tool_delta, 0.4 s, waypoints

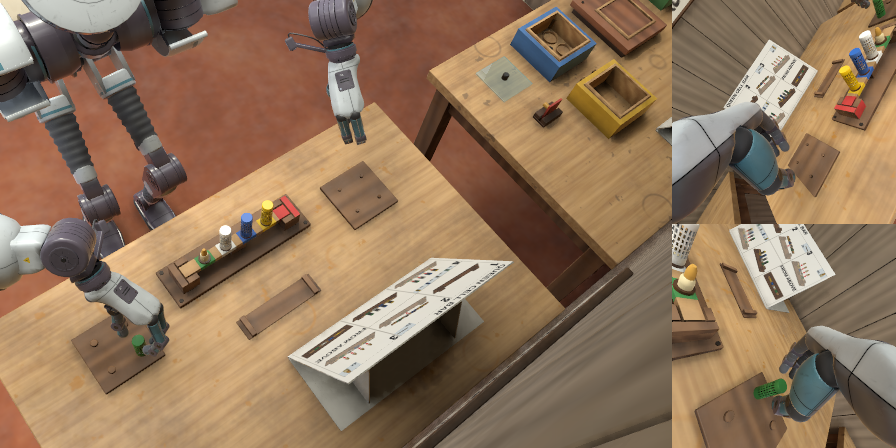R -212 1355 428, -5 95 -31, 93 -7 -35, 42, tips 21 27 153, 30 89 155, 6 89 154. L 202 1259 904, 26 96 -1, -23 7 97, 32, tips 21 -32 153, 30 -84 154, 6 -84 154. Base. Camera 1449, 12 88 46, 99 -14 0

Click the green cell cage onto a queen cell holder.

R505499515500500501501t500500500i500500500m500500500 L500500500498500500499t500500500i500500500m500500500 B501500500
